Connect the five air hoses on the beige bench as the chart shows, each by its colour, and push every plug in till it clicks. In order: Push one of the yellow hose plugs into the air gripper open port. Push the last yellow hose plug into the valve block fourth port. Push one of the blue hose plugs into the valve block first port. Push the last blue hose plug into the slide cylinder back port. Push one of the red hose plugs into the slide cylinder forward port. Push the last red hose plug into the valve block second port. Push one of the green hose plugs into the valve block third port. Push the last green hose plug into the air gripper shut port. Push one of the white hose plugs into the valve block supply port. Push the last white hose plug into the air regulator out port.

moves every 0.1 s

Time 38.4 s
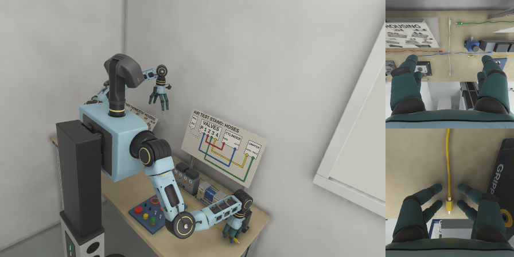C524 R582717439500600500566500575027t519479631i519522631m481523631r481477631e515667401 L463619589500600500574500433112t519566631i519434631m481434631r481566631e396597572

hold
hold
R499504499500500500500
Ri500502501
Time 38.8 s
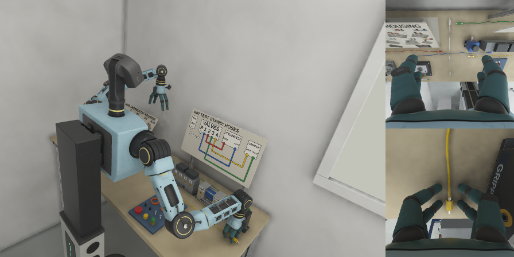C524 R582717439501600500566499575027t519479631i519522631m481522631r481477631e515667401 L463619589500600500574500433112t519566631i519434631m481434631r481566631e396597572

Rm500501501
Rt500500501
R499503499
R499502499
R500500499t500499500i500500499m500500499
Rt500498500
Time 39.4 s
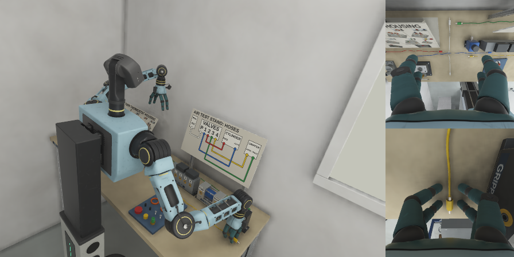C524 R581717438500600500566500575027t519479631i519523631m481523631r481477631e515667400 L463619589500600500574500433112t519566631i519434631m481434631r481566631e397597572

Rm500499498
R499499499t500497500m500500499
hold
Rm500500501
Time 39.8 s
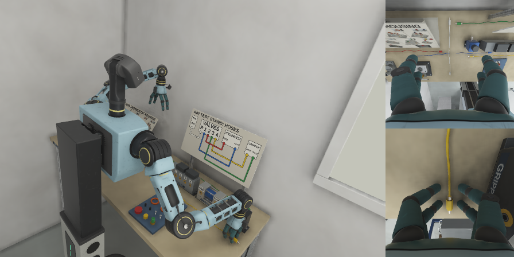C524 R582717438500600500566500575030t519477631i519522631m481522630r481477631e515667400 L463619589500600500574500433112t519566631i519434631m481434631r481566631e396597572

Rt500501500m500500501
Rt500502500m500494501r500507500
Ri500500501m500494502r500506502
Rm500494501r500506501
Rm500494501r500507500
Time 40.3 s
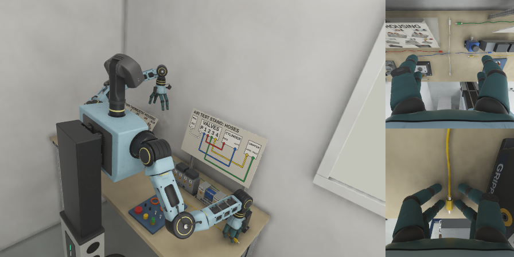C524 R582716438500600500566500575028t519478631i519523631m481518632r481483632e515667400 L463619589500600500574500433112t519566631i519434631m481434631r481566631e396597572

Rm500494501r500509499
Rm500494501
Rm500493500r500507499
Rm500492499r500509498
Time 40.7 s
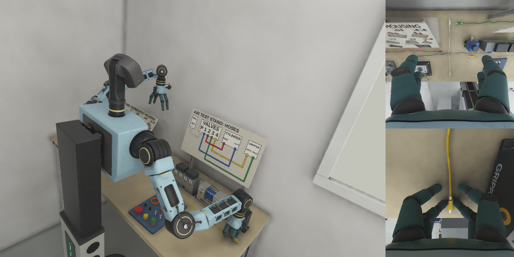C524 R582716438501600500566499575028t519478631i519523631m481514634r481488632e515667400 L463619589500600500574500433112t519566631i519434631m481434631r481566631e396597572

Rr500510498
R499502499r500511497
Rr500513495
hold
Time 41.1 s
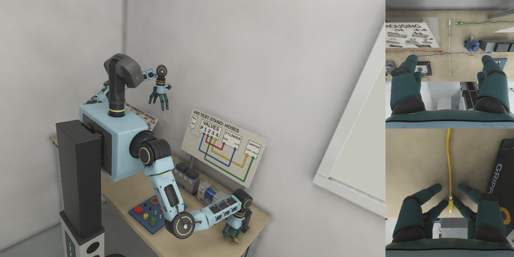C524 R581716438501600500566499575028t519478631i519523631m481515634r481490633e515667400 L463619589500600500574500433112t519566631i519434631m481434631r481566631e396597572

hold
R500499500
R499495499
R499491499
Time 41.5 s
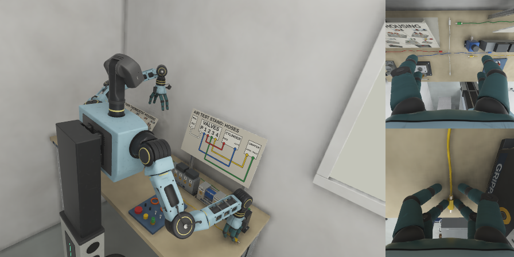C524 R581716438501600500566500575028t519478631i519523631m481515635r481491632e515667400 L463619589500600500574500433112t519566631i519434631m481434631r481566631e397597572

R499488499r500501499
R499487499m500492498r500497500
R499488500m500495499r500493501
R499490500r500497501
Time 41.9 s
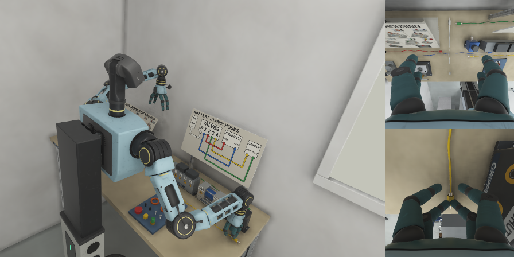C524 R581712438500600500566500575028t519478631i519523631m481508633r481492631e516667400 L463619589500600500574500433112t519566631i519434631m481434631r481566631e396597572

hold
Rr500501500
R499499499
hold
hold
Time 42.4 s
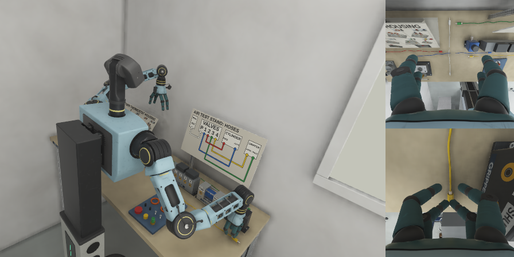C524 R581711438500600500566500575028t519478631i519523631m481507633r481491631e516666400 L463619589500600500574500433112t519566631i519434631m481434631r481566631e396597572

hold
R499501499t500491497i500511496m500511499r500488499
R499502499t500492486i500506481m500521485r500480483
R499504499t500495482i500504482m500520480r500482482
R499504499t500500485i500499485r500489484
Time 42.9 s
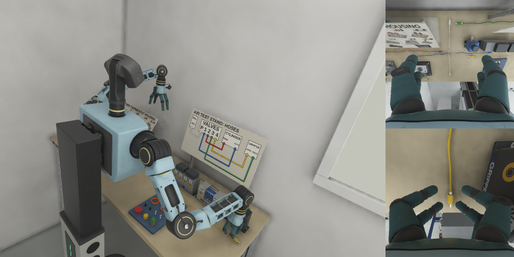C524 R581712438500600500566500575040t519472619i519528619m481522623r481476620e516666400 L463619589500600500574500433112t519566631i519434631m481434631r481566631e396597572

R499504499t500503490i500497491m500504488r500498490
R499504499t500507495i500494494m500497492r500505493
R499505498t500505498i500493497m500494496r500507496
Rt500503499i500498499m500497498r500502498
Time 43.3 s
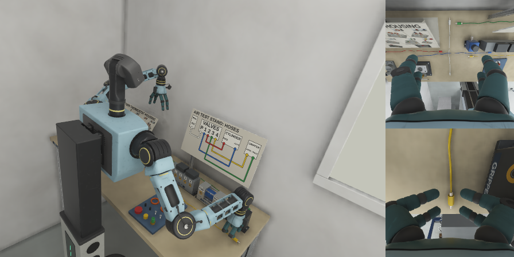C524 R581713438500600500566500575029t519478609i519523610m481524610r481477610e516667400 L463619589500600500574500433112t519566631i519434631m481434631r481566631e396597572

R499503499t500503499i500497499m500496499r500503499
Ri500497498m500496498r500503498
Rt500501500i500499500m500499500r500501500
Rt500502499i500496498m500496498r500504498
Rt500500501i500500501m500500501r500500501
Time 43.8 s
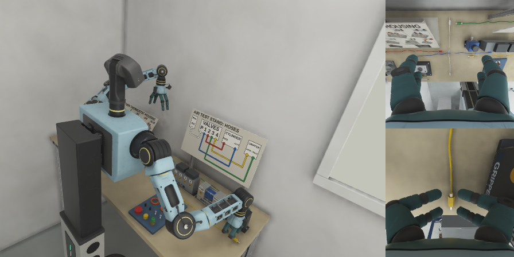C524 R581714438500600500566500575022t519481608i519519608m481519608r481481608e515667400 L463619589500600500574500433112t519566631i519434631m481434631r481566631e396597572

hold
R499500499t500499501i500501501m500501501r500499501
R499505500
R500510500
R500515500
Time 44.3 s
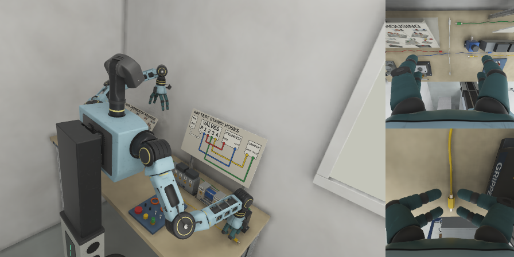C524 R582716438500600500566500575024t519480609i519520609m481520609r481480609e515667400 L463619589500600500574500433112t519566631i519434631m481434631r481566631e396597572

R501517500
R500518500
R499517500
R499512500
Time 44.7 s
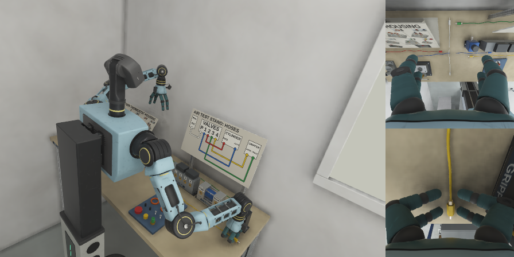C524 R582721438500600500566500575024t519480609i519520609m481520609r481480609e515667401 L464619589500600500574500433112t519566631i519434631m481434631r481566631e396597572

hold
R499502499
hold
hold
Rt500505500i500495500m500495500r500505500
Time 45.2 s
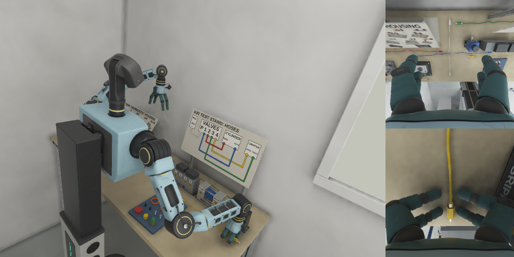C524 R582722438500600500566500575023t519480609i519519609m481520609r481480609e515668401 L463619589500600500574500433112t519566631i519434631m481434631r481566631e396597572

hold
Rt500505500i500495500m500495500r500505500
Rt500505500i500495500m500495500r500505500
Rt500505500i500495500m500495500r500505500
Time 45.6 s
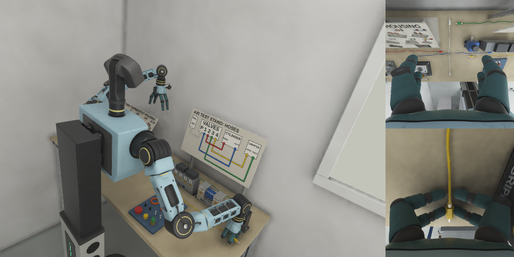C524 R582722438500600500566500575010t519487609i519513609m481514609r481486609e515668401 L463619589500600500574500433112t519566631i519434631m481434631r481566631e396597572

Rt500505500i500495500m500501500r500500501
Rt500505500i500495500m500501500r500499500
Rt500505500i500495500
Rt500505500i500495500
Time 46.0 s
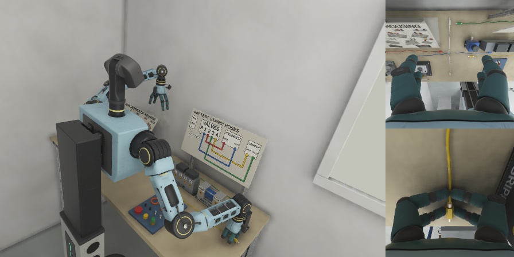C524 R582722438500600500566500575000t519493609i519508609m481514609r481486609e515668401 L463619589500600500574500433112t519566631i519434631m481434631r481566631e396597572

Rt500505500i500495500
R499498499t500501499i500499499m500499499r500501499
R499495499t500502498i500496497m500496498r500505498
R499492499t500503497i500495496m500495497
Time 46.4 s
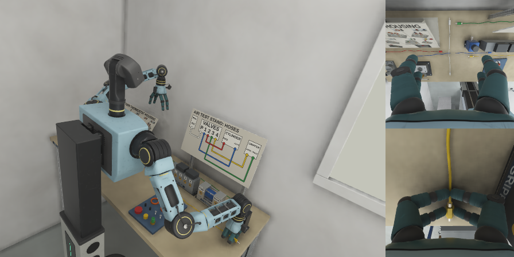C524 R582722438500600500566500575000t519493610i519508610m481513608r481487608e515668401 L463619589500600500574500433112t519566631i519434631m481434631r481566631e396597572

R499489499m500495498
R499489499
R499489499r500502499
R499489500i500495497
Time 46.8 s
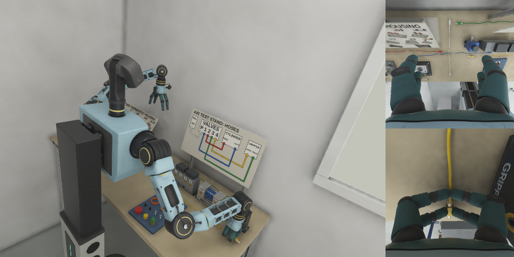C524 R582718438500600500566500575000t519494609i519508609m481511608r481489608e515667400 L463619589500600500574500433112t519566631i519434631m481434631r481566631e396597572

R499489499
R499489499
R499489499
hold
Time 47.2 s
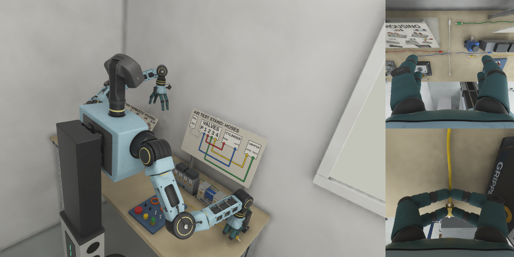C524 R582715438500600500566500575000t519494609i519508609m481511608r481489608e515667400 L464619589500600500574500433112t519566631i519434631m481434631r481566631e396597572

R499495499
hold
hold
hold
R497498499500497500500
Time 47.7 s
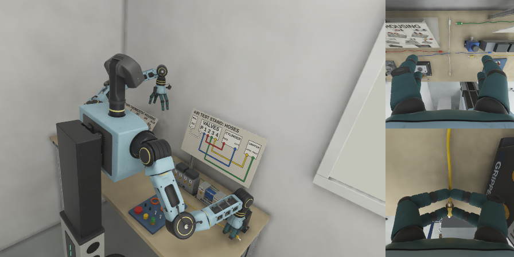C524 R582715438500600500566500575000t519494609i519508609m481511608r481489608e515666400 L463619589500600500574500433112t519566631i519434631m481434631r481566631e396597572

R496497499500493499500e498501499
R494495499499488499500
R493494499499484498500
R492493499499481498500
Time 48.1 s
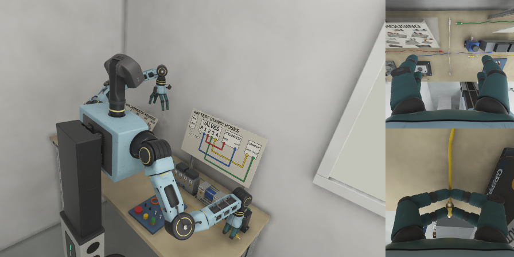C524 R580713438502600499556500583000t519494609i519508609m481511608r481489608e515666398 L463619589500600500574500433112t519566631i519434631m481434631r481566631e396597572

R491493499499479498500
R491494499499479498500
R491494500500479498500
R492494500500479498500
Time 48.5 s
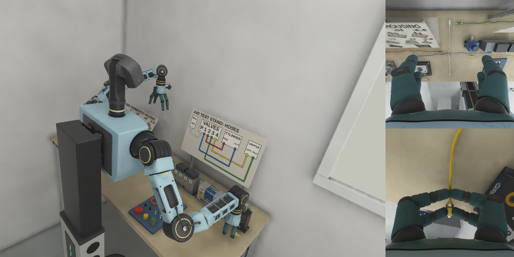C524 R578712438504600499536499593000t519494609i519508609m481511608r481489608e514665394 L463619589500600500574500433112t519566631i519434631m481434631r481566631e396597572

R492494501500479499500
R492495502499479499500
R493495502499478498500
R493496503499478498500
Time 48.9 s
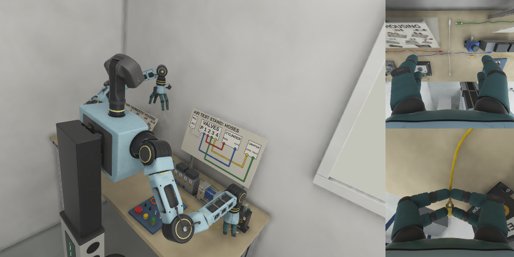C524 R576710438506600499514500599000t519494609i519508609m481511608r481489608e513663391 L463619589500600500574500433112t519566631i519434631m481434631r481566631e396597572

R493497503500479498500
R493497504500479498500
R493497504501479498500
R492498505501479497500
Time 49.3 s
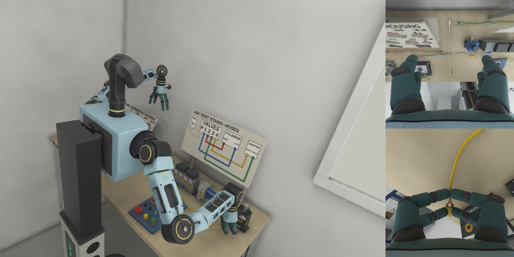C524 R574709440508600501491500600000t519494609i519508609m481511608r481489608e513661388 L463619589500600500574500433112t519566631i519434631m481434631r481566631e396597572

R492498506501479497500
R492498506501479497500
R493497507501479498500
R493498507501479498500
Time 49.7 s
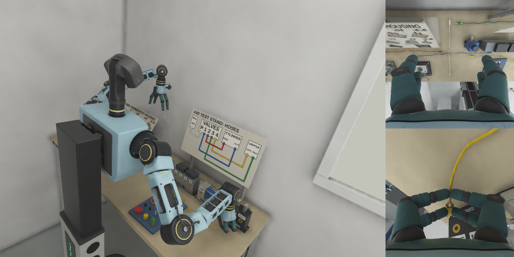C524 R572709442511599504469500595000t519494609i519508609m481511608r481489608e513659385 L463619589500600500574500433112t519566631i519434631m481434631r481566631e396597572

R494498506501479498500
R495498505501479497500
R496498505502479497500
R498499505502478498500
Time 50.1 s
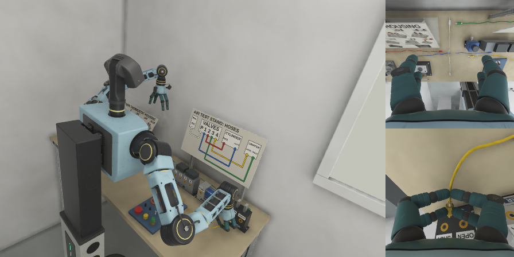C524 R571709444512599508449500586000t519494609i519508609m481511608r481489608e513657383 L463619589500600500574500433112t519566631i519434631m481434631r481566631e396597572

R500499505501478498500
R503500507501478498500
R506500509501479499500
R507499509501482499500
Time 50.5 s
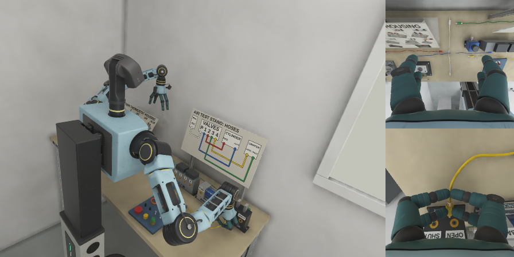C524 R572709446512599511430500572000t519494609i519508609m481511608r481489608e515655382 L463619589500600500574500433112t519566631i519434631m481434631r481566631e396597572

R506499508500486499500
R504499505500491499500
hold
hold
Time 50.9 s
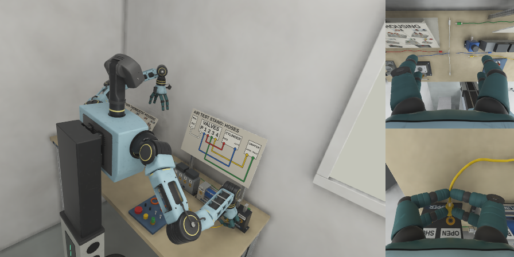C524 R574709448511599512423500564000t519494609i519508609m481511608r481489608e518654383 L464619589500600500574500433112t519566631i519434631m481434631r481566631e396597572

hold
hold
R500499502
R502498504
R503498507
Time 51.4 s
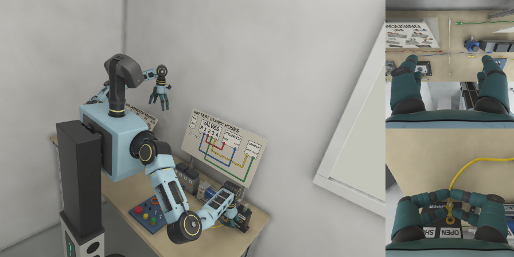C524 R575709449511599513423501564000t519494609i519508609m481511608r481489608e518654384 L463619589500600500574500433112t519566631i519434631m481434631r481566631e396597572

R503498507
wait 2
R499499501
R499499500
hold
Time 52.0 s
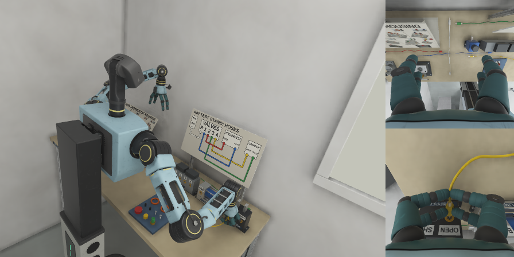C524 R575708450511599513423500564000t519494609i519508609m481511608r481489608e520654385 L463619589500600500574500433112t519566631i519434631m481434631r481566631e396597572

hold
R500499501
R501499502
R502499504
R503499504
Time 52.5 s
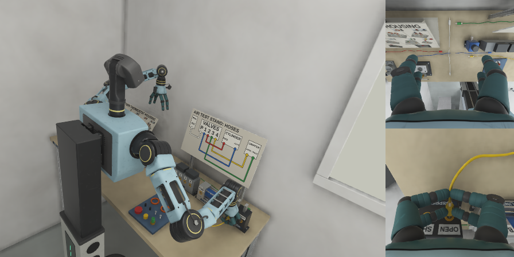C524 R576708451511599513423500564000t519494609i519508609m481511608r481489608e520654386 L463619589500600500574500433112t519566631i519434631m481434631r481566631e396597572

R503499504
R503499504
hold
hold
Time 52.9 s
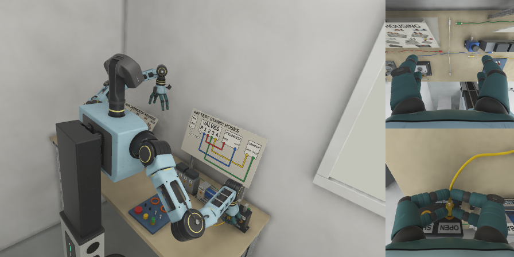C524 R577708452511599513423500564000t519494609i519508609m481511608r481489608e521654387 L463619589500600500574500433112t519566631i519434631m481434631r481566631e397597572

hold
hold
hold
hold
hold
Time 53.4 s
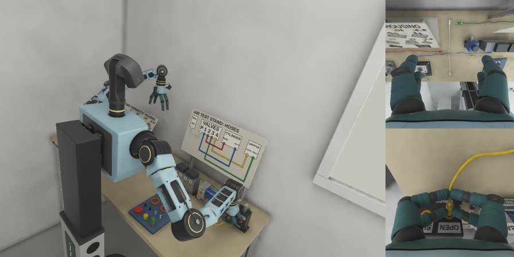C524 R577708452511599513423500564000t519494609i519508609m481510608r481489608e521654387 L463619589500600500574500433112t519566631i519434631m481434631r481566631e397597572

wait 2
R500500501t500504497i500494496m500497498r500503498
R501500502t500506495i500491493m500494496r500506496
Rt500508494i500488491m500492494r500508494
R502499503
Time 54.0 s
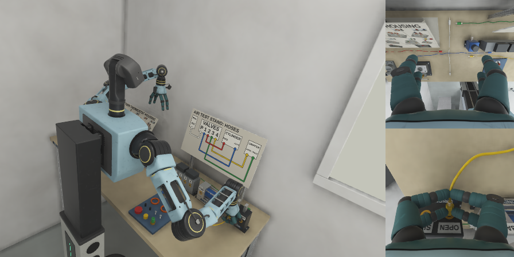C524 R577708453511599513423500564000t519494609i519507609m481510607r481490607e522654388 L463619589500600500574500433112t519566631i519434631m481434631r481566631e397597572

R502499503
R503499503r500508495
R503499503
R503499504
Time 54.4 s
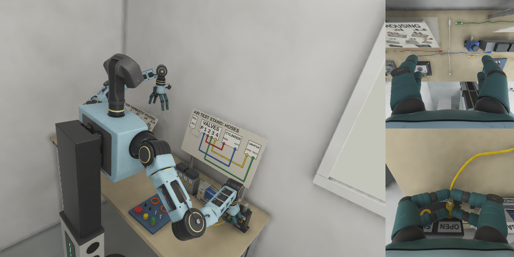C524 R578708453511599513423500564000t519495608i519507609m481510608r481491606e522654388 L463619589500600500574500433112t519566631i519434631m481434631r481566631e397597572

hold
hold
hold
hold
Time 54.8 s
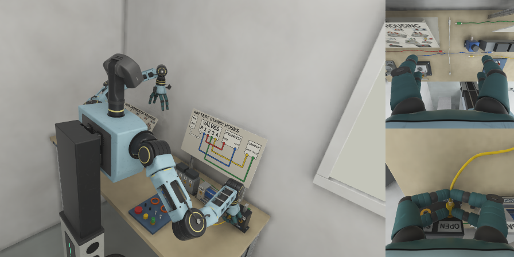C524 R578708453511599513423500564000t519495608i519507609m481510608r481491606e523654389 L463619589500600500574500433112t519566631i519434631m481434631r481566631e397597572

hold
R502500504
hold
R502500504m500492494
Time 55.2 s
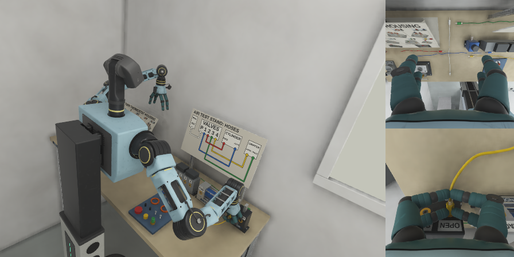C524 R579708454511599513423501564000t519495608i519507609m481510607r481491606e523654389 L463619589500600500574500433112t519566631i519434631m481434631r481566631e397597572

hold
R502500504
Rm500492494
hold
